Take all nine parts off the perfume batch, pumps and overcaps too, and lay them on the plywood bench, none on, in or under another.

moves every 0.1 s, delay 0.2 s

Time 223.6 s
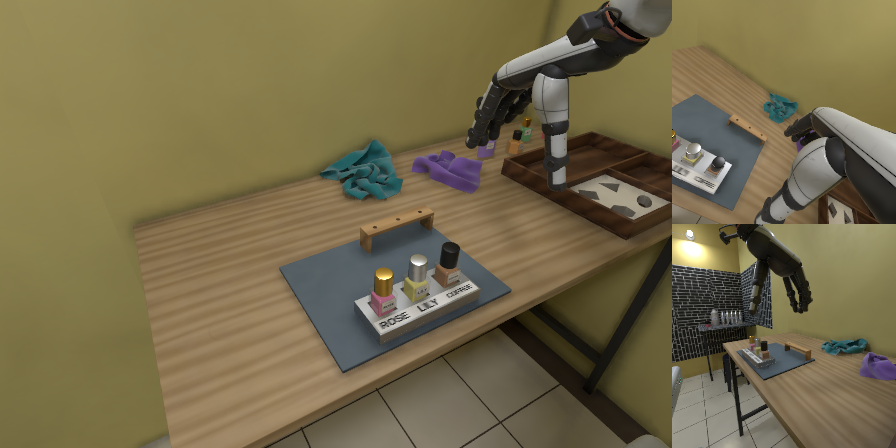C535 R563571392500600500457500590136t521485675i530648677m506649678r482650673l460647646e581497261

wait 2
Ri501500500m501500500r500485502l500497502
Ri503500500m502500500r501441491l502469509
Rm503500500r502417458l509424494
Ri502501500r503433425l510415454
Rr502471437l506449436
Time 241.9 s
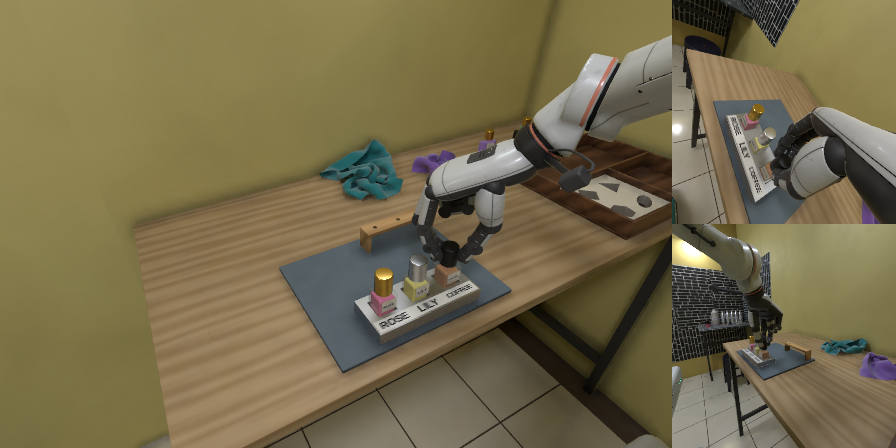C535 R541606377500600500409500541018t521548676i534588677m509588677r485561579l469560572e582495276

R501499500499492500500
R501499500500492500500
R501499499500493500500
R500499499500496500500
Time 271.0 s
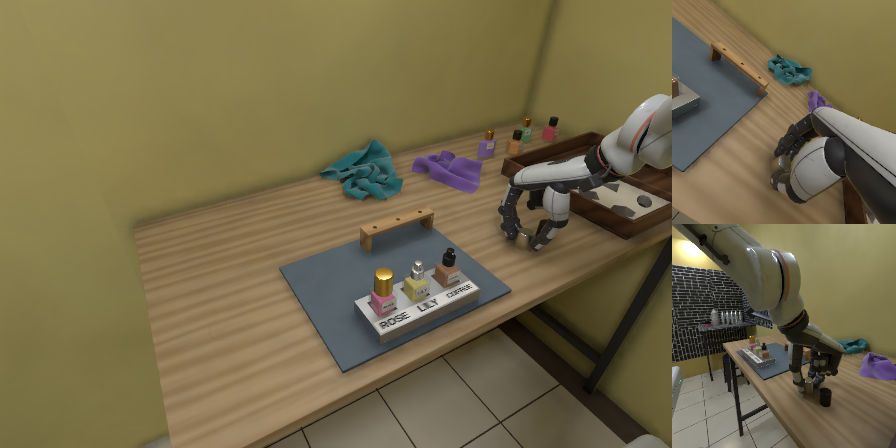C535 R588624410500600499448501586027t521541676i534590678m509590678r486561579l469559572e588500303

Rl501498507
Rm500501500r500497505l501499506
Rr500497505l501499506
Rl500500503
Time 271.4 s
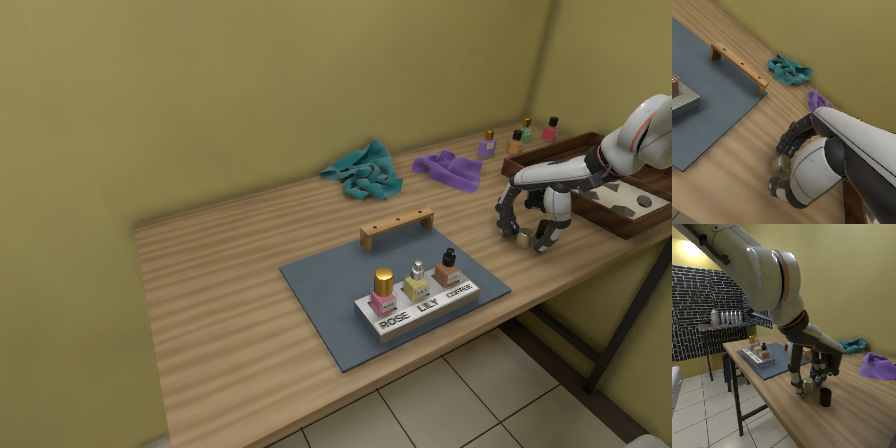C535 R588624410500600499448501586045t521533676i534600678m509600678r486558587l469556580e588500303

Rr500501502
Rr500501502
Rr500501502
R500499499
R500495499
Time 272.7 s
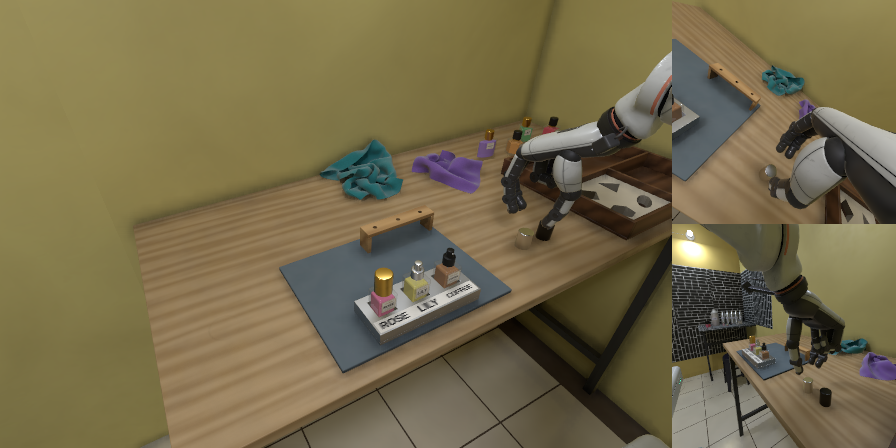C535 R588608409500600500448500586046t521533676i534600678m509600678r486557594l469556584e586497295

R474488482
R473490481500498500500
R473490481
R473491482
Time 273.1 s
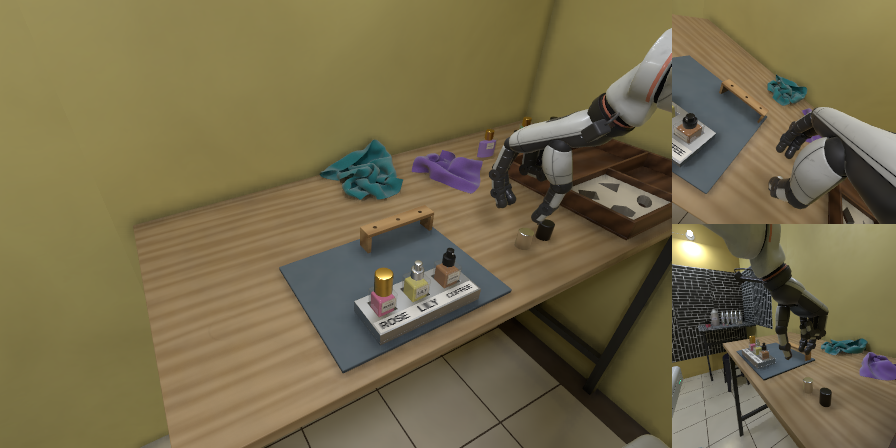C535 R577601403500600500447500585046t521533676i534600678m509600678r486557594l469556584e583496285

R474491482499499501500
R474490482500498501500
R474490481
R474491482499499501500
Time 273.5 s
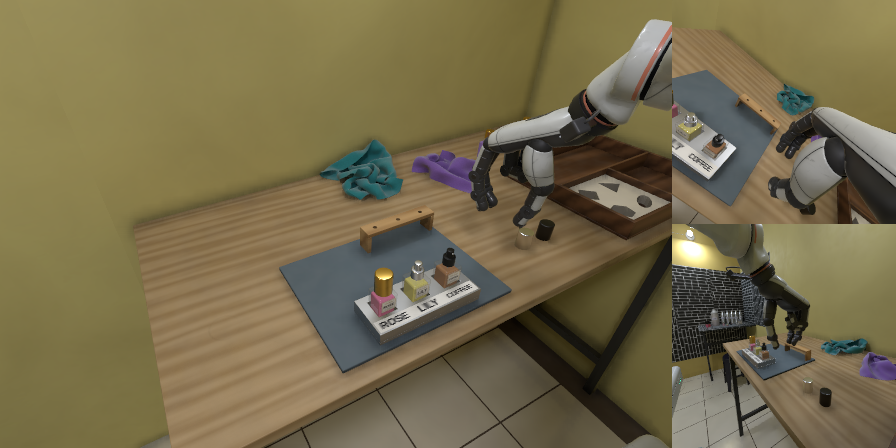C535 R566597395500600500446500584046t521533676i534600678m509600678r486557594l469556584e581495275

R474493482499498501500
R473494481
R473496480500498501500
R473498481500497500500
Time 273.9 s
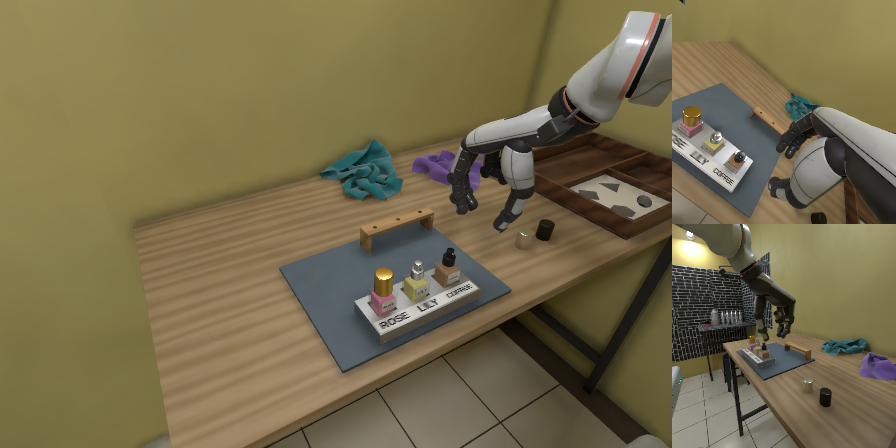C535 R554594387500600500444500583046t521533676i534600678m509600678r486557594l469556584e582496265

R472499482499497500500
R471499482499497501500
R471498482500497501500
R470498482500497501500
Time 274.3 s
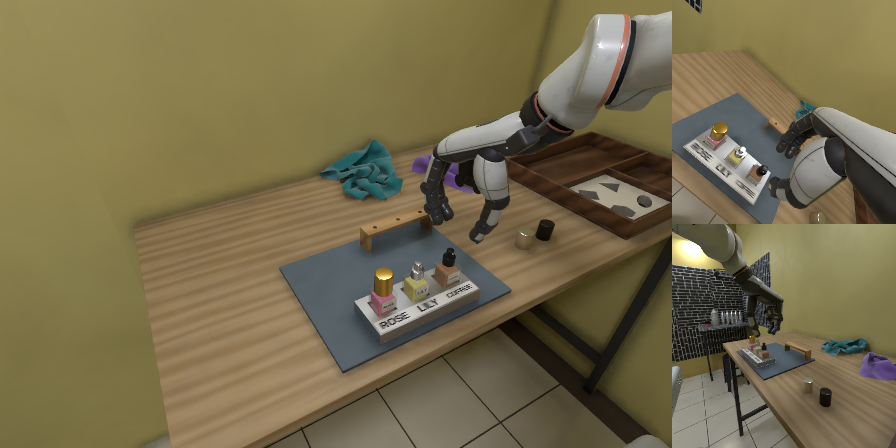C535 R541593379501600500441500581046t521533676i534600678m509600678r486557594l469556584e585497259

R470498482499497501500
R471499482499497501500
R472500482500497501500
R473500483500497501500
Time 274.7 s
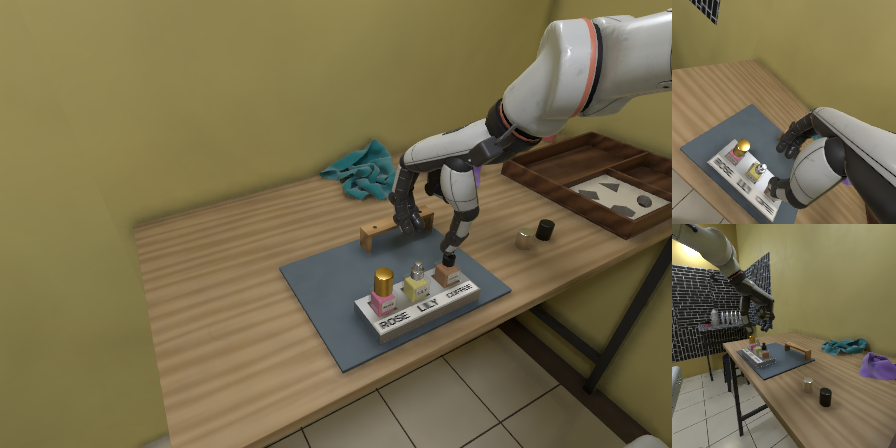C535 R528593371501600500438501578046t521533676i534600678m509600678r486557594l469556584e589498257

R472500483
R477505486499498501500
R484513489500498501500
R492518494
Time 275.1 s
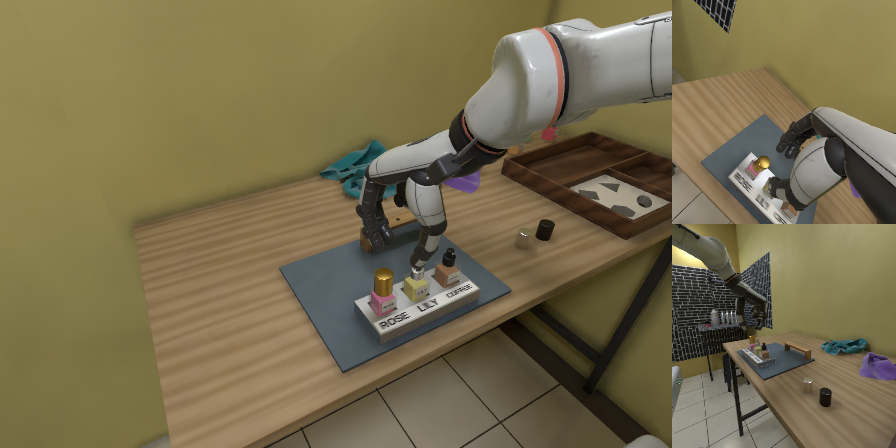C535 R516593364501600500435500576046t521533676i534600678m509600678r486557594l469556584e593498258

R497516498
R500510500
R501504500
hold
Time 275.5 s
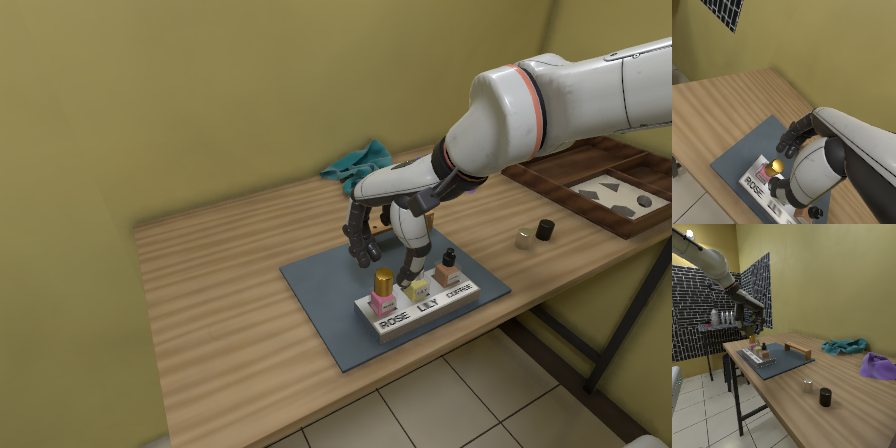C535 R513600362500600500434500575046t521533676i534600678m509600678r486557594l469556584e593498261

hold
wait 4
R501502500l501500500
R501504500t501501500i500499500m500499500
R501507500t501504500i500498500m500498500r500500499
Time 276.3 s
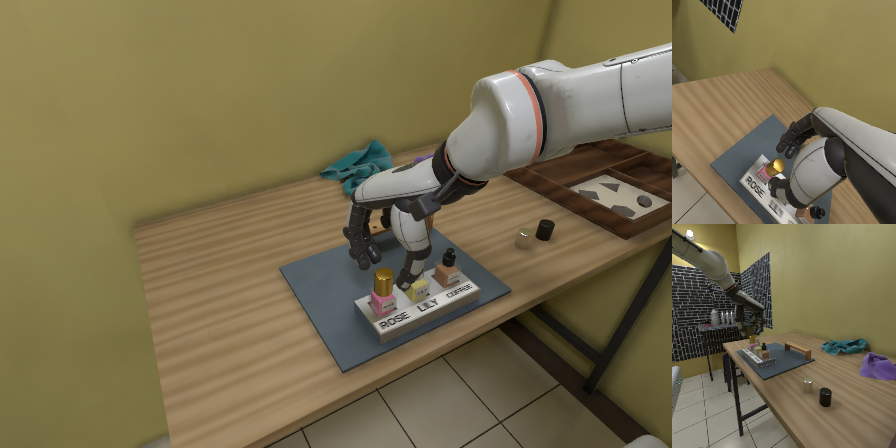C535 R513600362500600500434500575046t521533676i534600678m509600678r486557594l469556584e593498261

R502509500499499500500t500501500r500501500
R502510500t500502500
R501509501t500507499i500496499m500496499r500501497l500500497
R500507501t500501500i500499500m500499500r499500500l500500501
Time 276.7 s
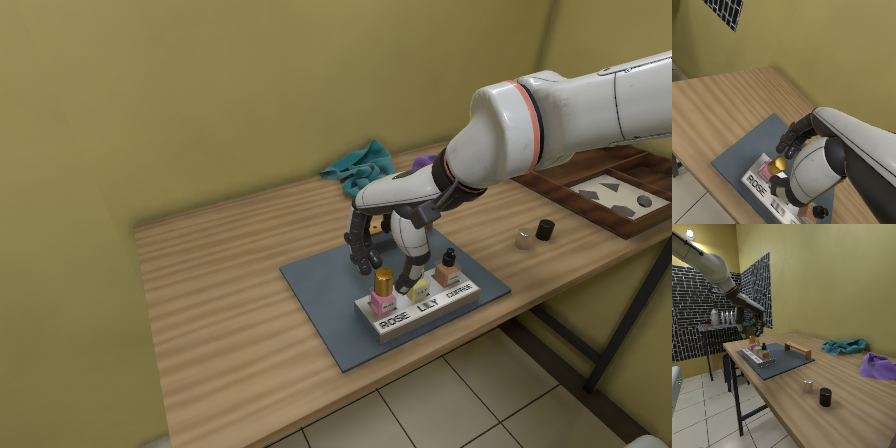C535 R513603362500600500434500575041t522535676i534598678m509598678r486557593l470556584e592497262

R501505501t500504499i500497499m500497499r500500499l500500499
R501502500t500496501i500501501m500502501r500499502l500500502
Rt500497501
Rr500500501
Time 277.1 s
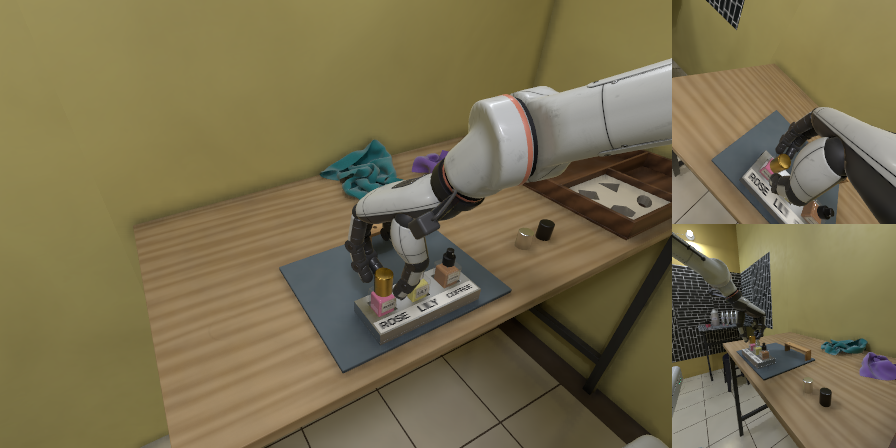C535 R513607362500600499433501575036t521539676i534596677m509596677r486557593l470556584e590497264

hold
Rt500503500i500496500m500496500
Rt500506500i500494500m500494500
Ri500494500m500494500
Rt500505500i500494500m500494500
